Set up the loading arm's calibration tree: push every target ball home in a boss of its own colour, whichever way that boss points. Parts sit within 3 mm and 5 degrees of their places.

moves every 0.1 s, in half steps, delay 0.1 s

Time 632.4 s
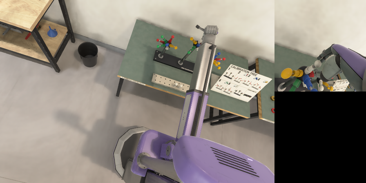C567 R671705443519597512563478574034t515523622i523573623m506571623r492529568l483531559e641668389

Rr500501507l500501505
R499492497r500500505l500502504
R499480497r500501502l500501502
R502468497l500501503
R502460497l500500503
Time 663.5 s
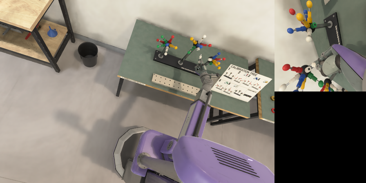C567 R679739412475475594536587533000t517543620i524551620m510558623r492529564l483531556e665725334

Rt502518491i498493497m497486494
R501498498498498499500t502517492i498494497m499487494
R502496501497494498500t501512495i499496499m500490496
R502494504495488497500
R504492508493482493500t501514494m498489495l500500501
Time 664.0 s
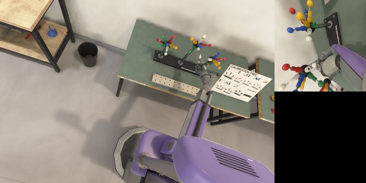C567 R679739412473477593536588532000t516542620i523551620m507558624r492529563l483531556e666724335

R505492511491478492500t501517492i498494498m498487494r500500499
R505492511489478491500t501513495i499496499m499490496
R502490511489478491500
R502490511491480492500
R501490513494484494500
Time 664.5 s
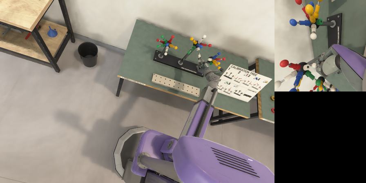C567 R679738415455487588536588532000t516542621i523551620m506558624r492529563l483531556e674719340

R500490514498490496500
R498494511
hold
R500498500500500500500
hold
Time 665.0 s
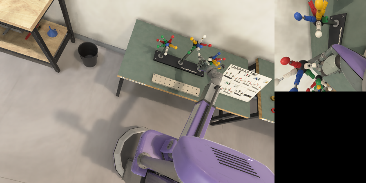C567 R678737418448491585537587532000t516542621i523551620m506558624r492529563l483531556e678717344

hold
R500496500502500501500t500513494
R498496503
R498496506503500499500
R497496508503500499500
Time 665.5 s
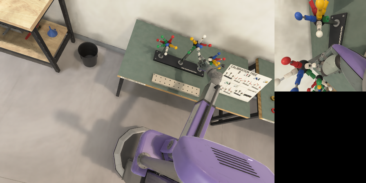C567 R678736419448490585536587533000t516542621i523551620m506558624r492529563l483531556e678717345

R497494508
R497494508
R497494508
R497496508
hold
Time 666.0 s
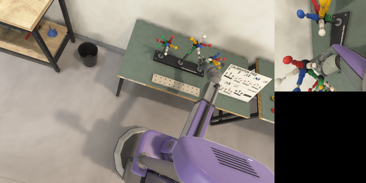C567 R677735421448489585536587533000t516542621i523551620m506558624r492529563l483531556e677717347

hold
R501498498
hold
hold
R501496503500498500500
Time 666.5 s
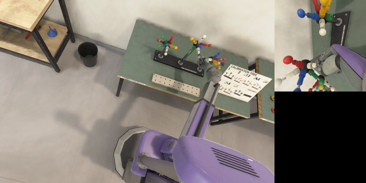C567 R677735422448489585536587534000t516542621i523551620m506558624r492529563l483531556e677717348

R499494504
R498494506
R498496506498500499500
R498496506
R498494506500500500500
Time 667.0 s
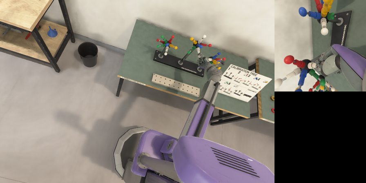C567 R677735424447490584536587533000t516542621i523551620m506558624r492529563l483531556e677716349

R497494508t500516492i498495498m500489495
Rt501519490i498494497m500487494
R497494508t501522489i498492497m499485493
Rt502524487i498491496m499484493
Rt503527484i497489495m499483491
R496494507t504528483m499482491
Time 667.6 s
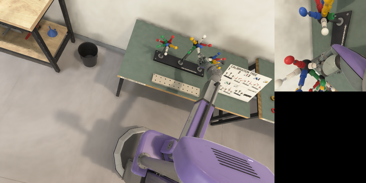C567 R677735424447490584536587533000t515542620i523550620m506558623r492529563l483531556e678716350

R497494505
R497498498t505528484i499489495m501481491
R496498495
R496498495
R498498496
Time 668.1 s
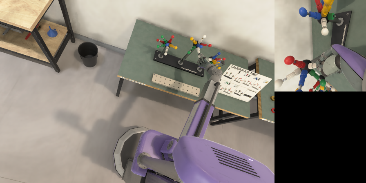C567 R677735424447490584536587533000t514543620i523549619m506558624r492529563l483531556e678716349

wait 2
Rt502515493i498496498m500490496
Rt500501500i500501500m501500500r500500499
Rt500499500m500501500r500500499
Rr499500500
R498498496t499499499i500499500m499500499r499500500
Rt499498500i499500500m500500499r500500501l500500501
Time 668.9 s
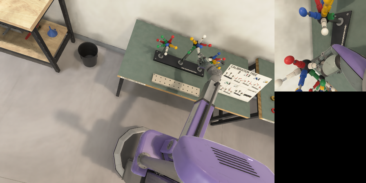C567 R677735424447490584536587533000t515541621i524550620m506561624r492529564l483531556e678716349

Rt499495500i500504501m500503499r500500501l500500502
Rt500489501i501510503m500507499r500500503l500500507
Rt501486501i500515503m500511498r499501509l500500505
Rt501487501i500516502m500510499l500500507
Rt500488501i499513501m501509500l501500507
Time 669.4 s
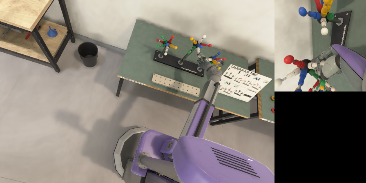C567 R677735423447490584536587533022t515529621i524562623m506570623r492529570l482531561e677716349

Rt500493500i500512500r500502506l500501508
Rt500497500m501502500r500501503
Rm500499500r500501503
Ri500501499m500498500l500501502
hold
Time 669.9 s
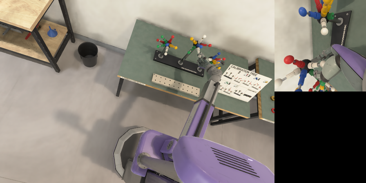C567 R677735423447490584536587533040t515521622i524576624m506575623r491531578l482532569e677716349

Ri500498499
hold
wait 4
R502500494
R504504491
R508506484
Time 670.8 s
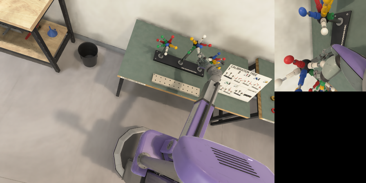C567 R677735423447490584536587533038t515521622i524574623m506574623r491531578l482532570e678716349

R508508477
R508508469
R509506465
R509506465
R509506465
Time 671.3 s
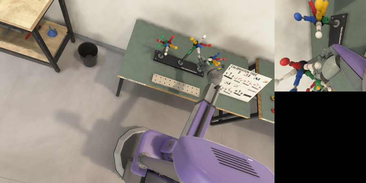C567 R679737417447490584536587533038t515521622i524574623m506574623r491531578l482532570e679718343

R508506469
R508504474
R505502482
hold
hold
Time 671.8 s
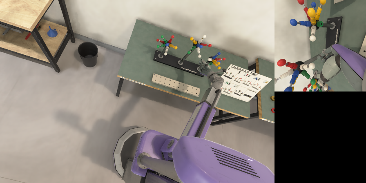C567 R681739410447490584536587533038t515521622i524574623m506574623r491531578l482532570e680719337

hold
R490504493497498498500
R477508487491496496500
R461514484486496493500
R448518478482494491500
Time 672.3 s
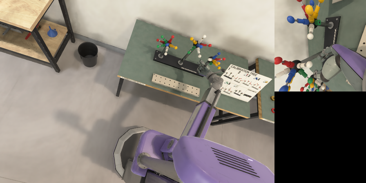C567 R678741409445495584537588530038t515521622i524574623m506574623r491531578l482532570e679719336

R431524471474492488500
R421530467470490487500
R413534464468490484500
R413536464468488484500
R411536465467488485500
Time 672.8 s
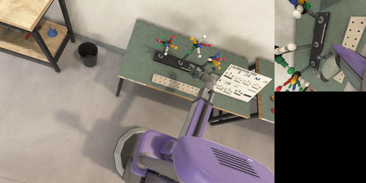C567 R659750401441521578547588512038t515521622i524574623m506574623r491531578l482532570e663715334

R411536468467488485500
R409534467466488482500
R411534465466488482500
R409536464467488485500
R409536467467490485500
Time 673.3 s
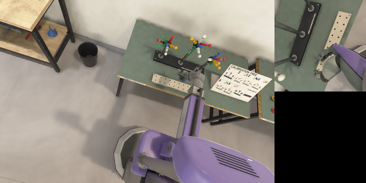C567 R635760391439551561559580492038t515521622i524574623m506574623r491531578l482532570e642713336

R410536469467490485500
R410536469467488485500
R408534468468486484500
R408532468471486483500
R406530464473484482500
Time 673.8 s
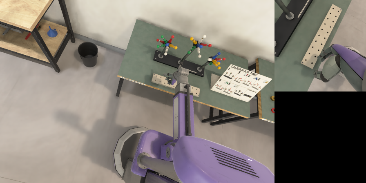C567 R612771382443574537571566477038t515521622i524574623m506574623r491531578l482532570e619714341

R406526462475482483500
R405524459479480481500
R407520460483478482500
R406516457488476482500
R408512454490474482500
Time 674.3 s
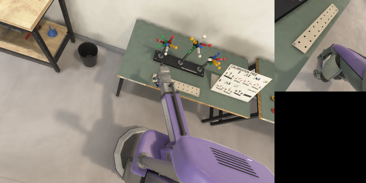C567 R587778372453587514585548479038t515521622i524574623m506574623r491531578l482532570e593718342

R408508451494472480500
R407504453496470481500
R407502453499468483500
R408504451502466482500
R409508452502468482500
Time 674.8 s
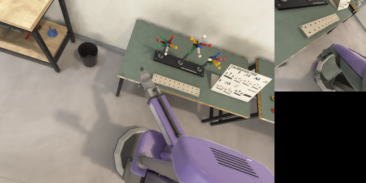C567 R563780359469595500595531502038t515521622i524574623m506574623r491531578l482532570e566721333

R413516454501470484500
R417530455502472487500
R423542457502474487500
R435556464502480489500
R446568469500484493500
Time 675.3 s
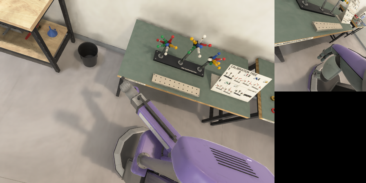C567 R542788347484599496595516527038t515521622i524574623m506574623r491531578l482532570e542728320

R462576475499490497500
R472582481
R481586485500500500500
R483586486500500500500
R484586487
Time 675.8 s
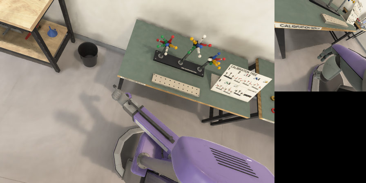C567 R533810342487599496594513533038t515521622i524574623m506574623r491531578l482532570e532746315

R484584487
R486578488
R488566492
R492548494
R496530495
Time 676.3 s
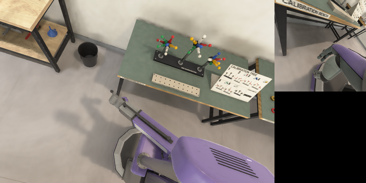C567 R529830339487599496593513533038t515521622i524574623m506574623r491531578l482532570e527764313

R499514494
R499504497
hold
R502498501
hold
hold
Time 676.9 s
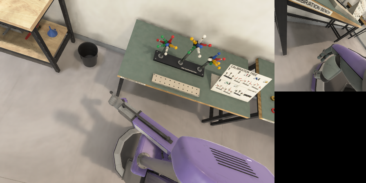C567 R529833339487599496593514533038t515521622i524574623m506574623r491531578l482532570e526768313

R501498498499502502500
R501498498498506506500
R502498497498510511500
R501498496497514515500
R502498494496518517500
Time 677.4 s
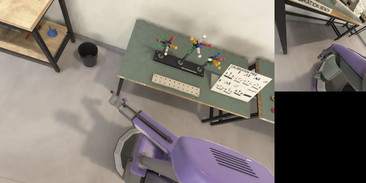C567 R528833338483598495594518529038t515521622i524574623m506574623r491531578l482532570e528767314

R503498492495522518500
R503500492496520517500
R502500494497516515500
R502500497497512512500
R502498497497508508500
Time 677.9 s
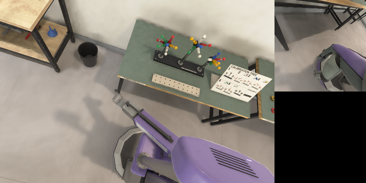C567 R528833337468595497594532513038t515521622i524574623m506574623r491531578l482532570e534765315

R501498498499504504500
hold
hold
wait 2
R492492502500496500500
R481484507500492500500
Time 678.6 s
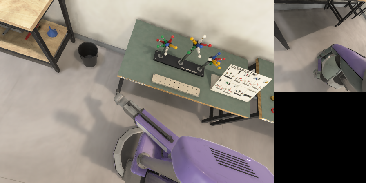C567 R528833337465593497593536509038t515521622i524574623m506574623r491531578l482532570e535764315

R468474512500486500500
R456468516500480500500
R441458521499474502500
R429452525499470502500
R422448528499468502500
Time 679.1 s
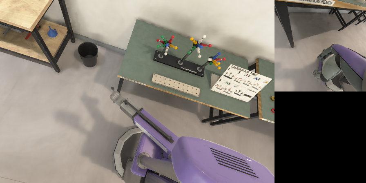C567 R518826340466593492591536522038t515521622i524574623m506574623r491531578l482532570e527759318

R419448528502466501500
R422448528501466503500
R420446526501466503500
R421444529501466503500
R421446529499466502500
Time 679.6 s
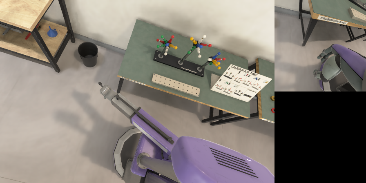C567 R497813347469593481580536548038t515521622i524574623m506574623r491531578l482532570e511748324

R419446528499466502500
R420446526501466503500
R425446527501468503500
R427450526502470501500
R436458520502474501500
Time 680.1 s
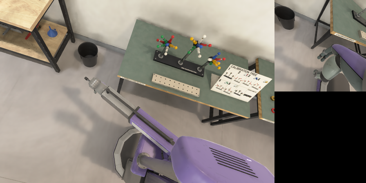C567 R477799354476593472562537570038t515521622i524574623m506574623r491531578l482532570e494737330

R448464516501478503500
R463472512499484502500
R476480508499490502500
R488488504500494500500
hold
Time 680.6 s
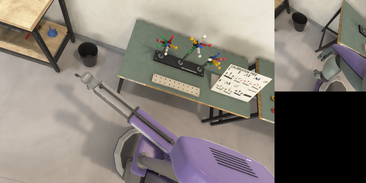C567 R464791358481593468548537579038t515521622i524574623m506574623r491531578l482532570e483730334

hold
R498494496497502505500
R492490490493502507500
R488482482486504510500
R484476477482506512500
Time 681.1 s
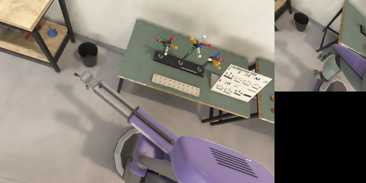C567 R463789357479592466547540579038t515521622i524574623m506574623r491531578l482532570e483729335

R478470471477508516500
R474466466472510520500
R474464464470510521500
R474464464470508521500
R476470467473508518500
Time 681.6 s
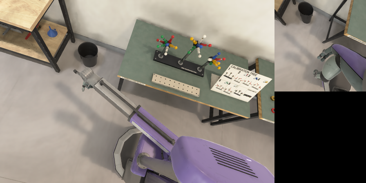C567 R456782349464579450545562565038t515521622i524574623m506574623r491531578l482532570e484723338

R480474472477508516500
R487480480483504511500
R492486487490502508500
R496492492494502506500
hold
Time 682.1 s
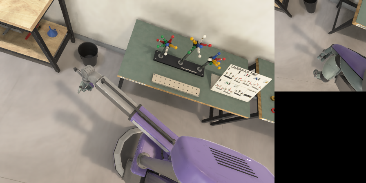C567 R451776342452565440540576551038t515521622i524574623m506574623r491531578l482532570e486720339

hold
hold
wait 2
B497502500
B491504500
B485507500
